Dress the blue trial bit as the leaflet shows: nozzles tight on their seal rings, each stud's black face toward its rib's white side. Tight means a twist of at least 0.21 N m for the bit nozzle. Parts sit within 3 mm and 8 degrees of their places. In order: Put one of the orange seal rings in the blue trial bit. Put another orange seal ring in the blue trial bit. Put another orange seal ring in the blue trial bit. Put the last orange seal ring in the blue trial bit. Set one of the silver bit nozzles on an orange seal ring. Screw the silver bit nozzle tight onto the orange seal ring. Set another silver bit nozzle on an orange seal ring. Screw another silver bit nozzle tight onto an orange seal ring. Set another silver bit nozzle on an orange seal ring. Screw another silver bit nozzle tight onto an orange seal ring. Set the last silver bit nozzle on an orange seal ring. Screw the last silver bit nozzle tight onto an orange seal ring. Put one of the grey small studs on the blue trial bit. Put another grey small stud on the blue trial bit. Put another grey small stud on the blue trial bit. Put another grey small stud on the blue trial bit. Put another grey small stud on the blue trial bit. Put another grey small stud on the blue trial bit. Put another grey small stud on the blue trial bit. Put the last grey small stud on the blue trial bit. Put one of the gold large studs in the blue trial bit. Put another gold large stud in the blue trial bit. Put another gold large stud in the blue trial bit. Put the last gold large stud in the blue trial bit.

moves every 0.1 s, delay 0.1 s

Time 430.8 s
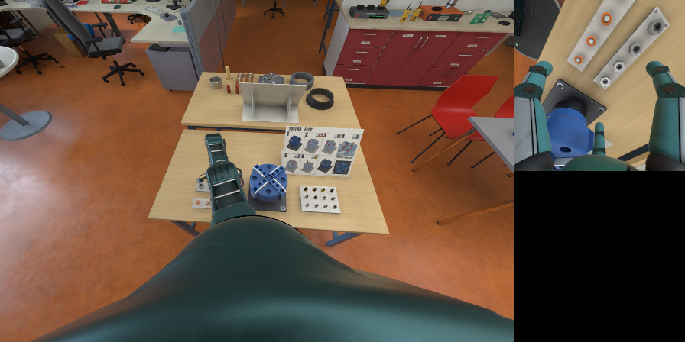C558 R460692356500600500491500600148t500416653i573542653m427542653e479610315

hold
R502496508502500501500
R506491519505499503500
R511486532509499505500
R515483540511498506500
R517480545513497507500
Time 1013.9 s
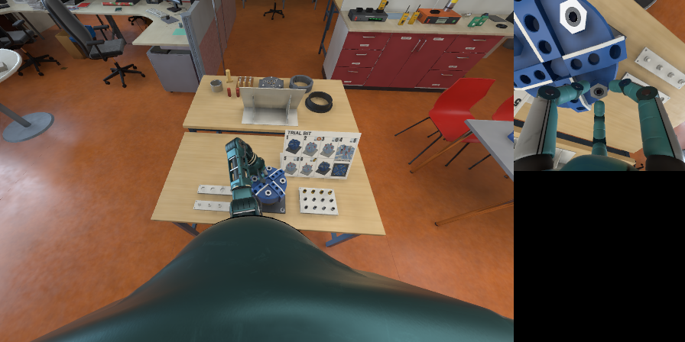C558 R500689361500600500400500502037t500473653i524514653m477513653e493633295

R500500500500481500500
R500500500500480500500
R500499501500480500500
R500500500500481500500
R500499500500481500500
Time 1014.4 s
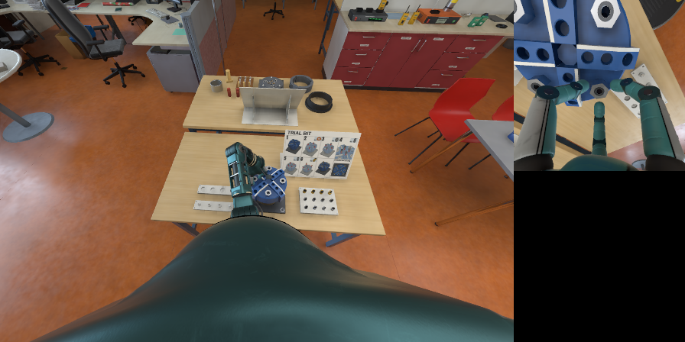C558 R500689361500600500404500471039t500473653i524514653m476514653e494635291

R500500499500481500500
R500500500501481500500
R500501500501481500500
R500500500500481500500
R500500499500480500500
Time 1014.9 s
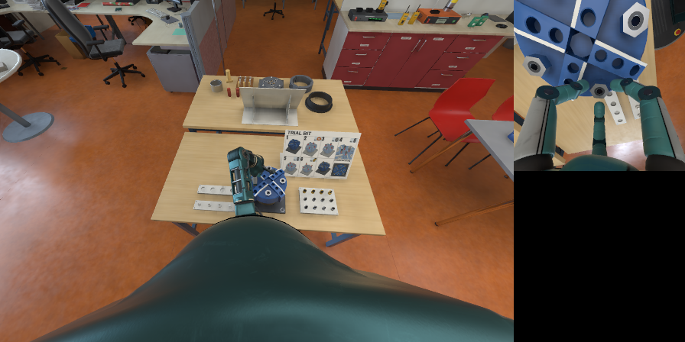C558 R500688361500600500420500441039t500473653i524514653m476514653e496638285

R500500500500481501500
R501500500500481501500
R501500500500481500500
R500499500501480500500
R499500500501481500500
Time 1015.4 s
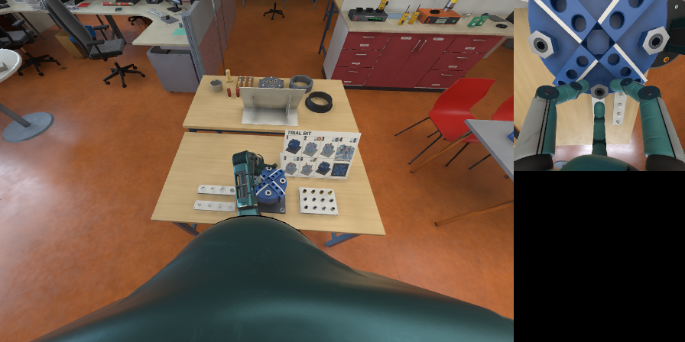C558 R500688361500600500444500417039t500473653i524514653m476514653e498640281

R500501499500481500500
R501502499500482500500
R500503500500483500500
R500503500500487501500
R500503500500491501500
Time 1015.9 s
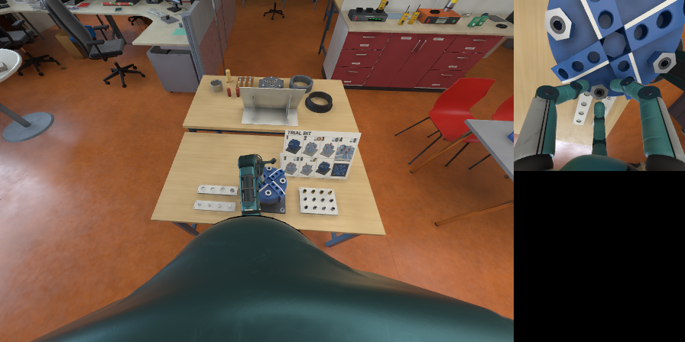C558 R500689361500600500477500403039t500473653i524514653m476514653e500642278

R499503500500495500500
R499502500500497500500
R499501500500498500500
hold
hold
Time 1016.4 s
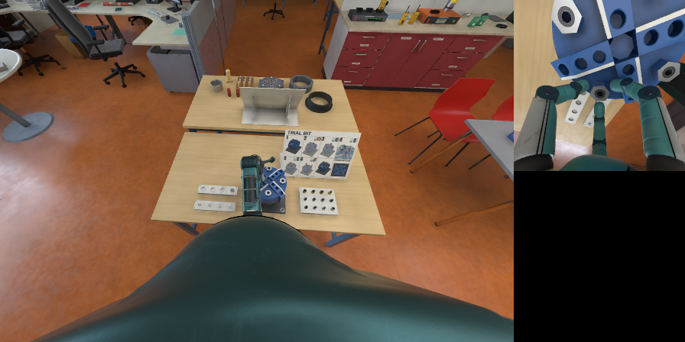C558 R500690361500600500485500401039t500473653i524514653m476514653e500642278

Rt500503500i497498500m503498500
Rt500506500i495497500m505497500
Ri495497500
Rt500505500i495497500m505497500
Rt500505500i495497500m505497500
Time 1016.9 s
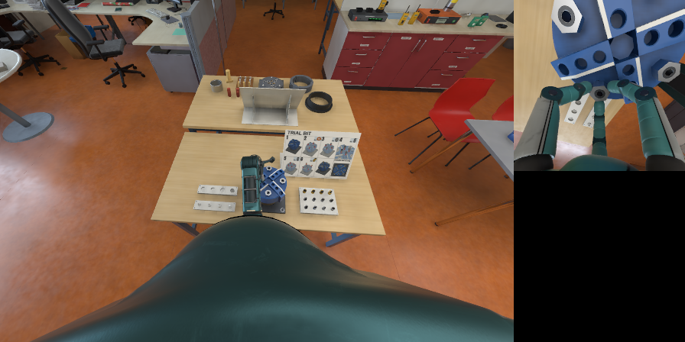C558 R499690361500600500485500401029t500478653i520512653m480511653e500642278

Rt500501500i499499500m505497500
R500500500500501500500t500502499i497498498m502499499
R500501500500504500500t500508497i490494495m508495496
R501501500500508500500t500513494i484491492m513492492
R501501500500514500500i484491492m514492492
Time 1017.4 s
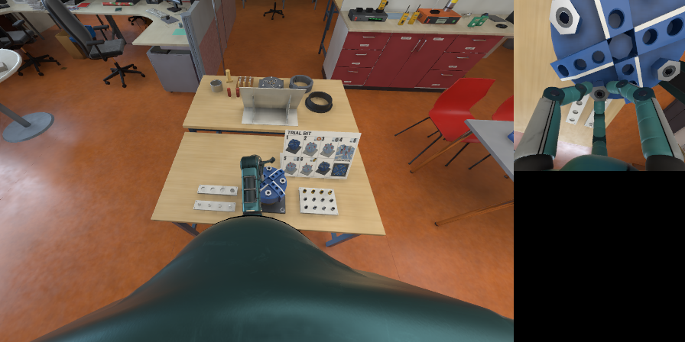C558 R500690361500600500479500402023t500480653i518511653m483510653e500642278

R501501500500518500500
R501500500500520500500
R501500500500520500500
R501500500500521500500
R501501500500520500500
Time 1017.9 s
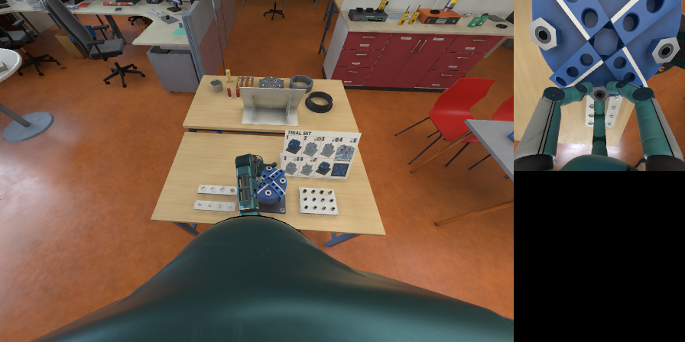C558 R500691361499600500448500415023t500480652i518510653m484509652e498641280

R501500500500520500500
R500500500499520499500t500512495m514492492
R500500499499520499500t500511495m513492493
R501500499500520500500
R501500499500521500500
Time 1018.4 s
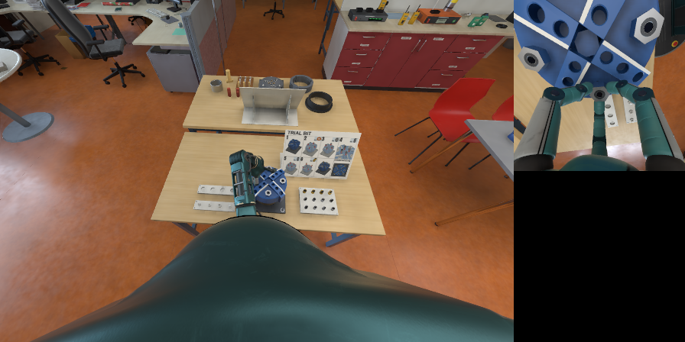C558 R500691361500600500421500439023t500480652i518510653m483510652e496639284

R500500499500520500500t500512494i485491492m514492492
R500500500500520500500t500514494i483490491m516490491
R501500500500520500500t500512495i485491493m514492493
R500500500499520500500t500511495i486491493m513492493
R500500500499520500500
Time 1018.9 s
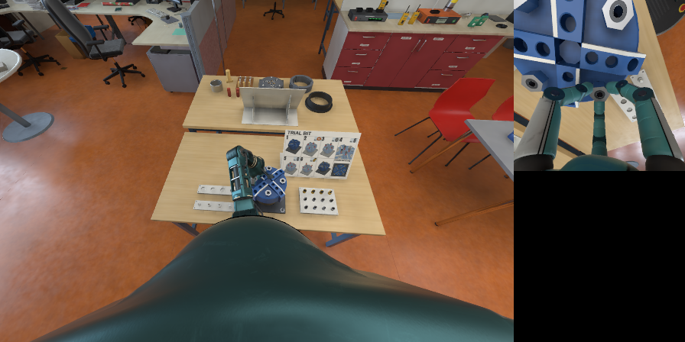C558 R500691361500600501406500467023t500481652i518510653m483510652e495636289

R500500500500520500500
R500500500500520500500
R500500500500520500500
R500500500500521500500
R500500499500520500500
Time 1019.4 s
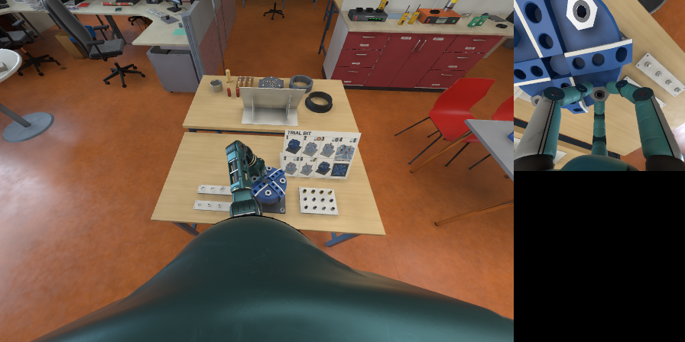C558 R500691361500600500400500506023t500480652i518510653m484510652e493632297

R500500499500520500500
R500500499499517500500
R500500500499513500500
R500500500500509500500
R500499500500506500500
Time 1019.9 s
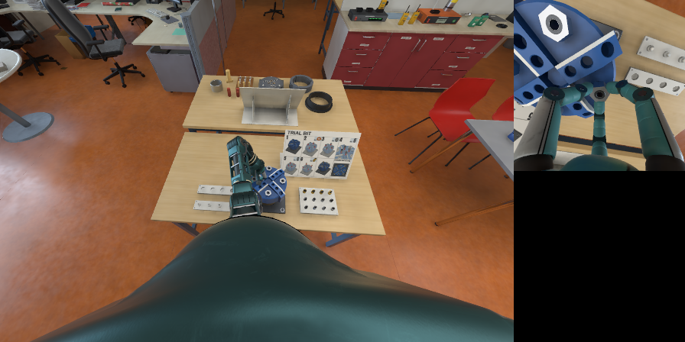C558 R500691361500600500405500532023t500480652i518510653m484510652e493629301

R500499500500504500500
hold
hold
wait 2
R499499500t500506498i493496497m507496497
R499497500500499500500t500499500i499500500m501500500
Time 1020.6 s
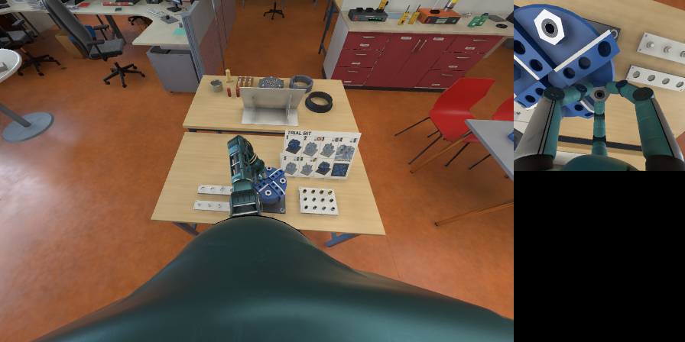C558 R500691361500600500407500536023t500480652i518510653m483510652e493628302

R499495500500496500500i501500500m499500500
R499493500500492500500t500499500i501501500m499501500
R499495500500487500500t500499499i502501499m498501499
R500498499500483500500t500498499i502501499m497501499
R500500499500481500500t500494500i505503500m494503500
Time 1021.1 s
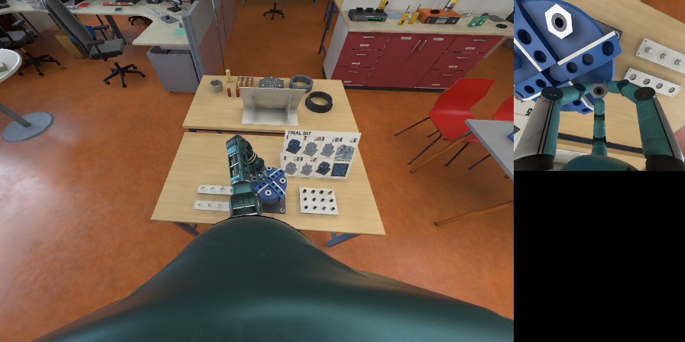C558 R500688361500600500402500520029t500477652i520512652m481511652e493630299

R500501500500480500500t500495500i504502500
R500501500500480500500
R500501499500481500500
R500500500501481500500
R500500500501481500500
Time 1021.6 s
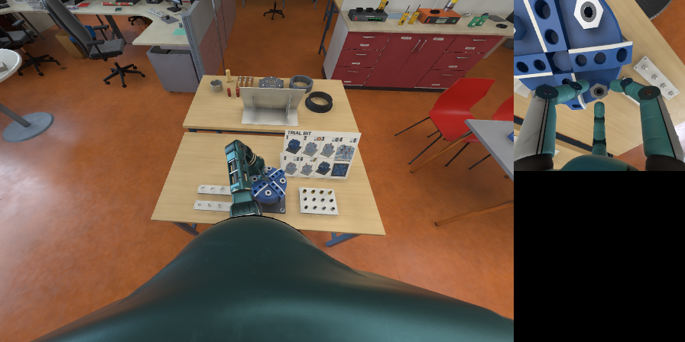C558 R500689361500600500401500485039t500472652i524514652m476514652e494634293

R500500500500480500500
R500500499500480500500
R500500500500481500500
R500500500500481500500
R501500500500481500500
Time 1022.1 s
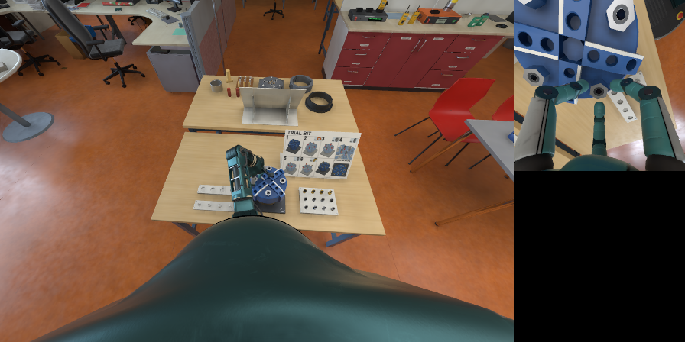C558 R500689361500600500412500452039t500472652i524514652m476514652e495637288

R501500500500481501500
R501500500500481501500
R500500500501481500500
R500500500501481500500
R500500500500480500500
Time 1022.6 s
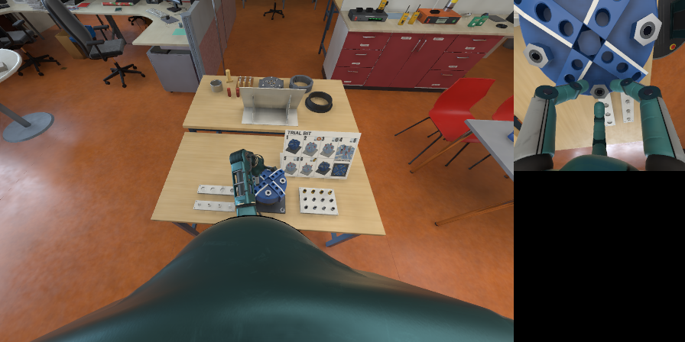C558 R500689361500600500431500428039t500472652i524514652m476514652e496639283

R500500500500480500500
R500500500500481500500
R499500500500481500500
R499500500500481500500
R500501500500482501500
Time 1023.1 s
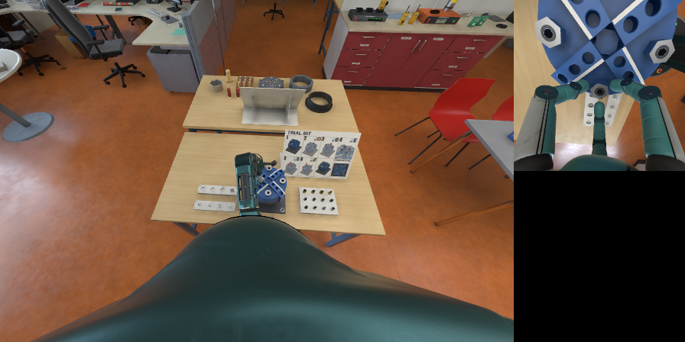C558 R499689361501600500463500407039t500472652i524514652m476514652e499641279

R500503500500483501500
R500504499500487500500
R500504499501491500500
R500504500500495500500
R500503501500497500500
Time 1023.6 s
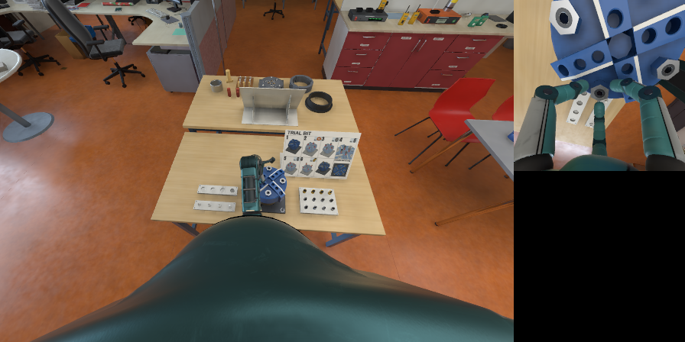C558 R500690361500600500483500401039t500472652i524514652m476514652e500642278

hold
hold
R501500499
hold
Rt500502500i498499500m502499500
Rt500504500i497498500m504498500
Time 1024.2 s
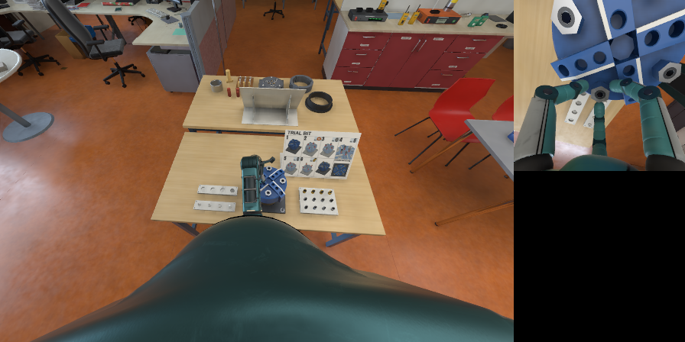C558 R500691361500600500484500401038t500472652i523513652m476514652e500642278

Rt500504500i497498500m504498500
Rt500504500i496498500m504498500
Rt500504500i496498500m504498500
Rt500502500i501500500m502499500
Rt500505498i493496497m507496497
Rt500510495i486492492m514492492
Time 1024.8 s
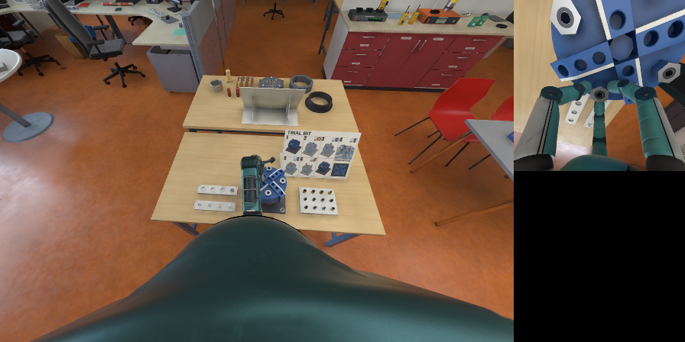C558 R500691361500600500484500401029t500477653i521512653m480511653e500642278

Ri486492493
R500500500500504500500m513493494
R500499500500508500500
R500499500500514500500
R499500500500518500500
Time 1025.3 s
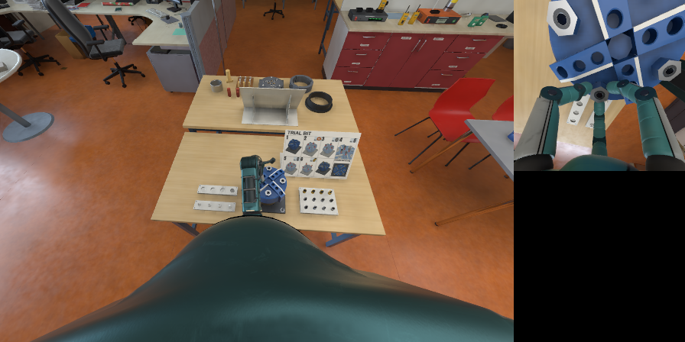C558 R500691360500600500479500402026t500479651i519511651m482510652e500642278

R499499500500520500500
R499499500500520500500
R499499500500520500500t500510496i487492494m513493493
R499499500500520500500t500511496i485491493m514492493
R500499500500520500500t500512495i484490492m516491492
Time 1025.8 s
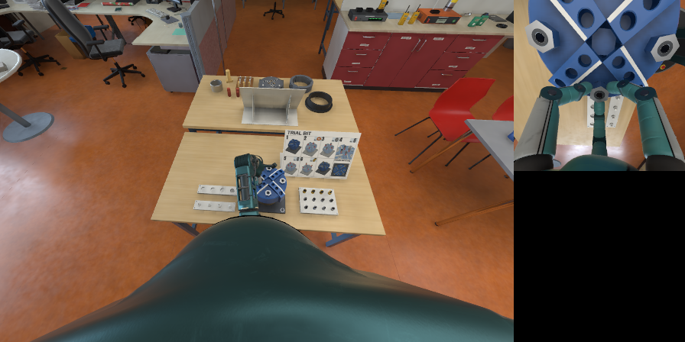C558 R500691360500600500445500417026t500479651i519511652m482510652e497640281

R500498500500521500500t500513494i483490491m517490491
R500498500500521500500
R500498500500520500500
R500498500500520500500i483490491
R500498500500520499500
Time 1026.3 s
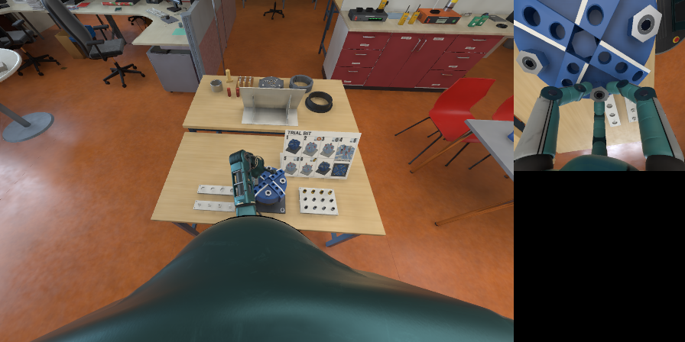C558 R500691360499600500419500441025t500479652i518511652m483510652e496638285

R500499500500520499500
R500499500500520500500
R501498500500520500500
R501498499500520500500
R501498499500520500500
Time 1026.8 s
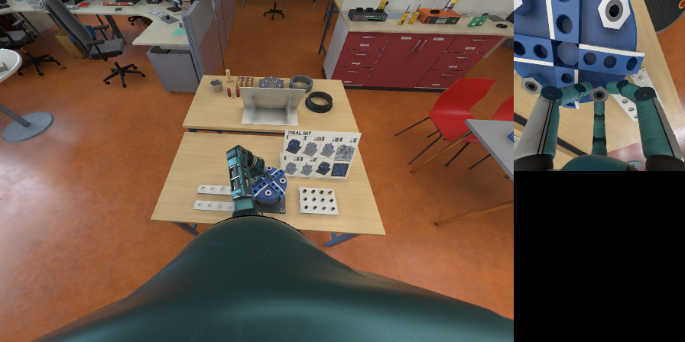C558 R500691361500600500404500470025t500479651i518511652m483510652e494636290

R500498499499521500500
R500498499499521500500
R500498499500520500500
R500498499500520500500
R500498499500519500500
